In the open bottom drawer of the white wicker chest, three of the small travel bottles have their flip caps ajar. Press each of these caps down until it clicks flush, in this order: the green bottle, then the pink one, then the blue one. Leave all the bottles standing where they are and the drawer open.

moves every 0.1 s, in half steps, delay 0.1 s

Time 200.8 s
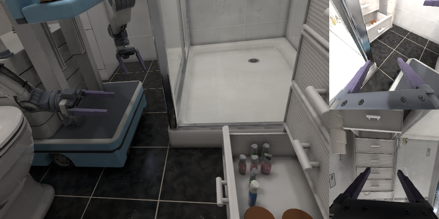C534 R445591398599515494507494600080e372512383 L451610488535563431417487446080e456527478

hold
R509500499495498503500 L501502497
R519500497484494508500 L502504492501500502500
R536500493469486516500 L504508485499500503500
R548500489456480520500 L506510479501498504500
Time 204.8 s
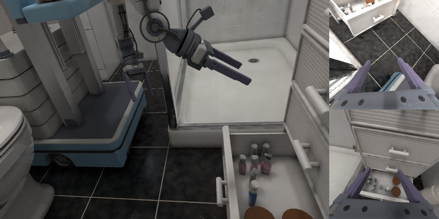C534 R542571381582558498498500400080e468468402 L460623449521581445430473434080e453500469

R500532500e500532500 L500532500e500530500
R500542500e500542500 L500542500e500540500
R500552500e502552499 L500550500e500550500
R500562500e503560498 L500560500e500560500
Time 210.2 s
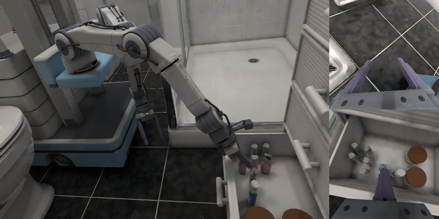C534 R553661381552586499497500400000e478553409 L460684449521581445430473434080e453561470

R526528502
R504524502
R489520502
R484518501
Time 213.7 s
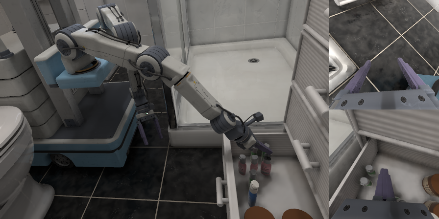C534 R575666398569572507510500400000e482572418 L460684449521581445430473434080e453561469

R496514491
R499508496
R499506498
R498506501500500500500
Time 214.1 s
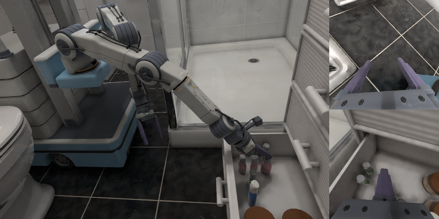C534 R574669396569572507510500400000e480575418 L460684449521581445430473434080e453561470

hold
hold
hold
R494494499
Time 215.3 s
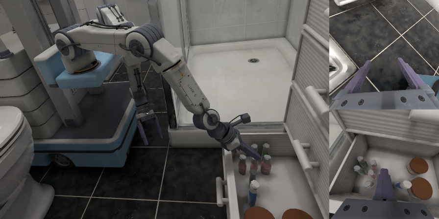C534 R558657385567574495493500400000e479552411 L460684449521581445430473434080e453561470

R474500483
hold
hold
hold
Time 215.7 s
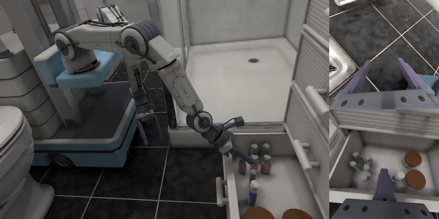C534 R553657381566575493488500401000e478548409 L460684449521581445430473434080e453561470

R503502486
R503504469498502501500
R502508446
R503512433
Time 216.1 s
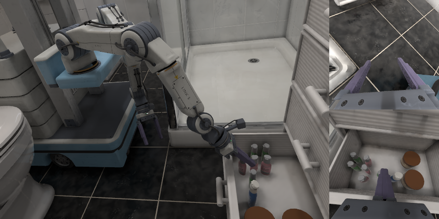C534 R554658378565575492488500401000e477549408 L460684449521581445430473434080e453561469

R501516432
R499518445
R497518463
R497518478
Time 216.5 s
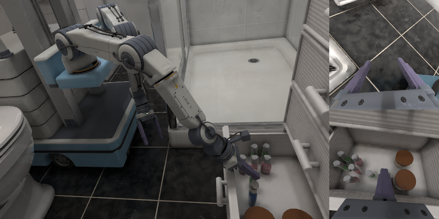C534 R554660367565576492488500401000e474557403 L460684449521581445430473434080e453561470

R493516490
R489516498
R489516502
R489514502
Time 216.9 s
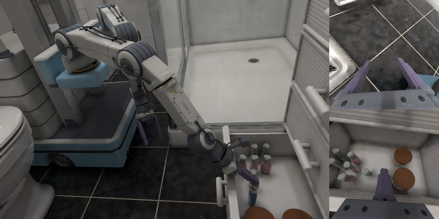C534 R552664365565576492488500401000e473561402 L460684449521581445430473434080e453561470

R494510502
R497508499
hold
hold
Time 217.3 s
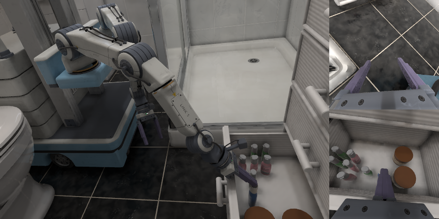C534 R552665366565575491487500401000e473562402 L460684449521581445430473434080e453561470

hold
R498494501
R497478502501500502540
R497450502500500500540
R492426503499500498540
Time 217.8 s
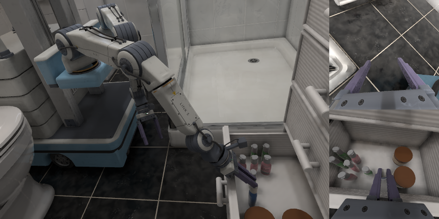C534 R551663366565576492487500401028e473560402 L460684449521581445430473434080e453561470

R482408502499500496540
R469398504499500491500
R453398505498500487500
R439406509498500482500
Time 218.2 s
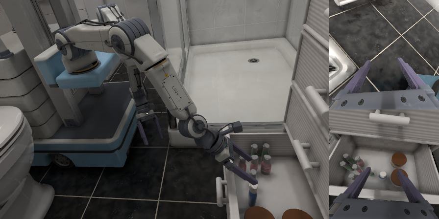C534 R547647366568573491487500401080e471544401 L460684449521581445430473434080e453561470

R430424511498500479500
R427440510497500478500
R435460507498500479500
R450474504499500484500
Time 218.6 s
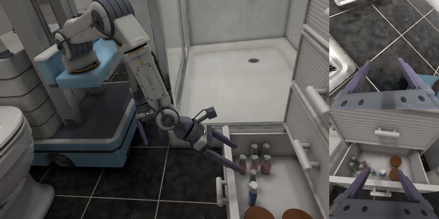C534 R535633368576564489487499401080e464528399 L460684449521581445430473434080e453561470

R471488503
R487496502499498496500
hold
hold
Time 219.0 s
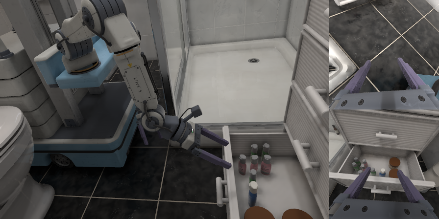C534 R530631368580559489487500401080e460525397 L460684449521581445430473434080e453561470

hold
hold
hold
hold
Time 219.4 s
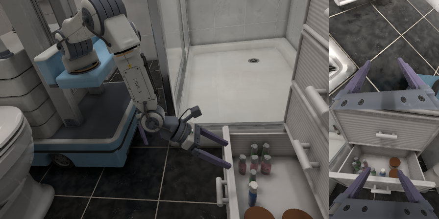C534 R530631368580559490487500401080e460526396 L460684449521581445430473434080e453561470

hold
hold
hold
hold
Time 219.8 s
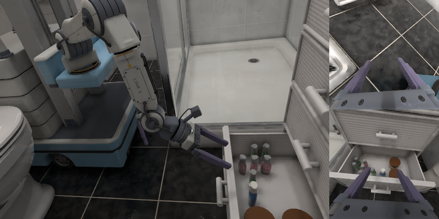C534 R530631368580559490487500401080e460526396 L460684449521581445430473434080e453561469

done
